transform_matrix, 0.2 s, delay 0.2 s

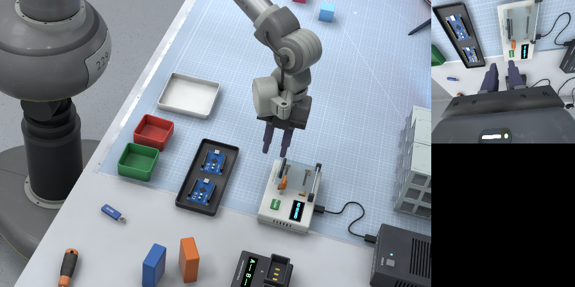R 647 -267 912, 0 -12 -99, 100 6 -1, 24. Camera 711 -1258 1862, -13 70 -70, 96 27 9
matrix: -0.056 0.998 -0.004 0.647 0.992 0.056 -0.115 -0.267 -0.115 -0.011 -0.993 0.912; gripper: 0.024

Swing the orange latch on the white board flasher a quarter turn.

matrix: 0.002 1.000 0.000 0.676 0.993 -0.002 -0.122 -0.258 -0.122 0.000 -0.993 0.876
